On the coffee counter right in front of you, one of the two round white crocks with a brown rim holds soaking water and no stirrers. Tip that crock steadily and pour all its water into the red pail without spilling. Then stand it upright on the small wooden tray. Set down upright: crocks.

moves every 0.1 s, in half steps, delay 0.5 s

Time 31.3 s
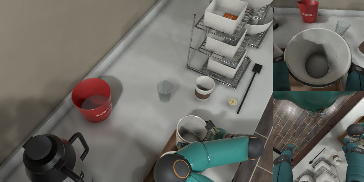C554 R622661347500600499402500482126t500425646i512574647m488574647e686639362 L539729364436559549561501579101t500558647i512438648m488441647e514664307

L502502499502500499500
L502508499
L500510500
L500510500
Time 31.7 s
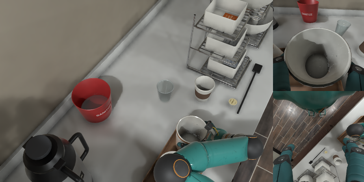C554 R622661347500600499402500482126t500425646i512574647m488574647e686639362 L539729364436559549561501579101t500558647i512438648m488441647e514664307

L502508499
L502508499
L500510500
L500500500t500476501i500505501m500529501
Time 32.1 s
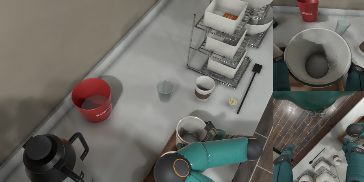C554 R622661347500600499402500482126t500425646i512574647m488574647e686639362 L539731363436559549561500579101t500558647i512438648m488441647e514665308

Lt500492501i500501500m500510501
Lt500501500i500499500m500499500
Lt500502500i500498500m500498500
Lt500503500i500497500m500497500
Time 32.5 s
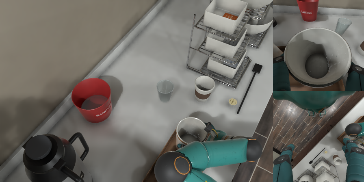C554 R622661346500600500402500482126t500425646i512574647m488574647e686639362 L539733364436559550561500579101t500557647i512438648m488440647e515665309

Lt500503500i500496500m500496500
Lt500509500i500493500m500493500
L500494500t500509499i500493499
L502486499i500495499
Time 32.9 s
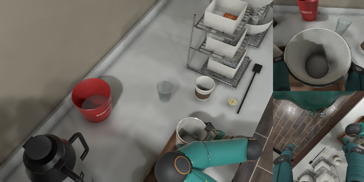C554 R622661347500600499402500482126t500425646i512574647m488574647e686639362 L539732364436559549561500579105t500560646i512437648m488439647e515665309

L502474499i500497499
L503462498
L503448498i500500499
L504436495i500503500
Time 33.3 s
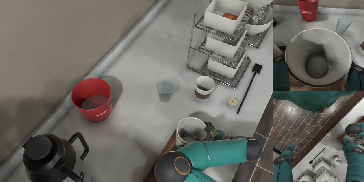C554 R622661346500600499402500482126t500425646i512574647m488574647e686639362 L539732363436559549561500579121t500568646i512428648m488432647e515665308

L504428495i500504500
L505428496
L505434496e498492484
L505444496
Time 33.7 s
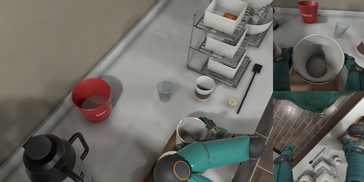C554 R622661347500600499402500482126t500425646i512574647m488574647e686639362 L540726363436559549561500579126t500571645i512426647m488431647e514663306

L503460498
L502472499
L502486499
hold
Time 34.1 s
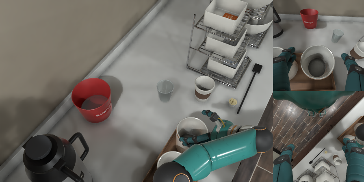C554 R622661346500600499402500482126t500425646i512574647m488574647e686639362 L541710362437559550561500579124t500571645i512430647m488431647e513660300

L500500500
hold
hold
hold
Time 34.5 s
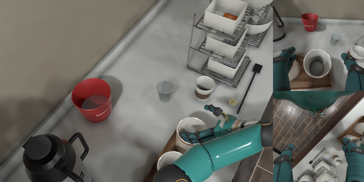C554 R622661346500600499402500482126t500425646i512574647m488574647e686639362 L541702362437559549561500579124t500571645i512430647m488431647e513658298

hold
hold
hold
hold
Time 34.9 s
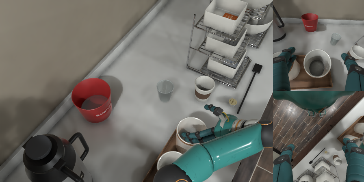C554 R622661346500600499402500482126t500425646i512574647m488574647e686639362 L541702362436559549561500579124t500571645i512430647m488431647e513658298

hold
hold
hold
hold
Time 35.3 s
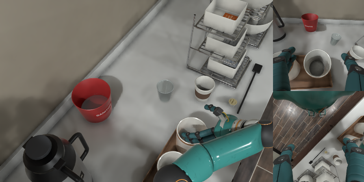C554 R622661346500600499402500482126t500425646i512574647m488574647e686639362 L541702362436559549561500579124t500571645i512430647m488431647e513658298

hold
hold
hold
hold
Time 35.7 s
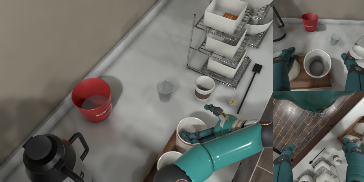C554 R622661346500600499402500482126t500425646i512574647m488574647e686639362 L541702362436559549561500579124t500571645i512430647m488431647e513658298

hold
hold
hold
hold
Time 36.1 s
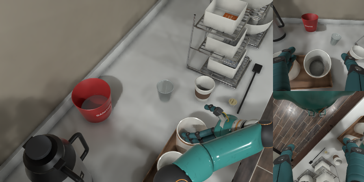C554 R622661346500600499402500482126t500425646i512574647m488574647e686639362 L541702362436559549561500579124t500571645i512430647m488431647e513658298

done
